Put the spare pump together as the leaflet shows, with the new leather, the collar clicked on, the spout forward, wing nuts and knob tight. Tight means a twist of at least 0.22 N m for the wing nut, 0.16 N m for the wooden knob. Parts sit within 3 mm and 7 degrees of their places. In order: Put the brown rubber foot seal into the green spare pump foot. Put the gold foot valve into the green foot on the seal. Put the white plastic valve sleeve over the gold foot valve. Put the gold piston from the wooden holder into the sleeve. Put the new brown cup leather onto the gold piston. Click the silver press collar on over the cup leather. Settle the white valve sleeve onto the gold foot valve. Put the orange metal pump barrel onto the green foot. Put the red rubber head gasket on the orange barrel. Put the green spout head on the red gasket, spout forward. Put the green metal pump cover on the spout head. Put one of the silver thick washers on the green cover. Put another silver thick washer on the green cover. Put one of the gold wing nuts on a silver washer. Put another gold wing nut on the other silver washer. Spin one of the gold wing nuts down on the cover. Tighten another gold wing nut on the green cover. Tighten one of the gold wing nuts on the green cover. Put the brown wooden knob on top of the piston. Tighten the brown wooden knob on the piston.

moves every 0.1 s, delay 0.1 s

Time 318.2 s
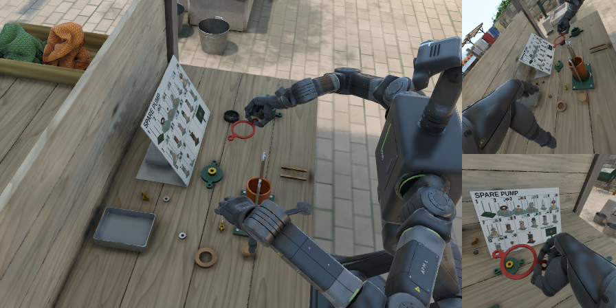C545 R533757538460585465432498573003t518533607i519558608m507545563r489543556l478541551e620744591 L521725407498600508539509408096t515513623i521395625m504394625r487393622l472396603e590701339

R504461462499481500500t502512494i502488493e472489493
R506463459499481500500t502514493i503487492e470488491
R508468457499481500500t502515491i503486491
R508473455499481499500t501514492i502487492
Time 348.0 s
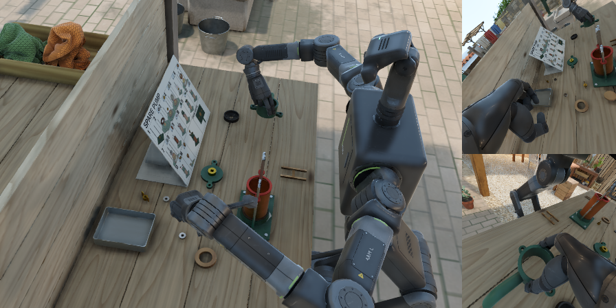C545 R553786599529595513526505403075t515502626i524593627m506591625r490542556l478542551e603721605 L493726410497600508540508409010t518471606i518435608m506456574r490460566l479461559e564698342

R493471450500516500500
R491470450500516500500
R492470451500516500500
R491469451500516500500
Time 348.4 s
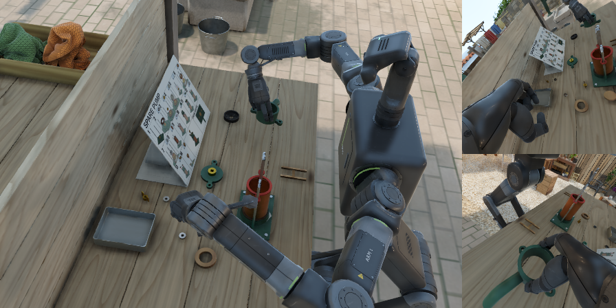C545 R550775579531595506504505400075t515502626i524593627m506591625r490542556l478542551e606718606 L493726410497600508540508409010t518471606i518435608m506456574r490460566l479461559e564698342

R492468451500516500500
R492467451499516500500
R493466453500516500500
R493465454500516500500
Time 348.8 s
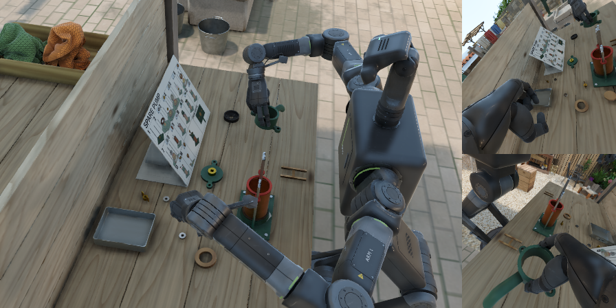C545 R548764559532595499482505402075t515502626i524593627m506591625r490542556l478542551e606716607 L493726410497600508540508409010t518471606i518435608m506456574r490460566l479461559e564698343

R493464454500517500500
R492463455500517500500
R492462456500517500500
R492462455499517500500e480493497
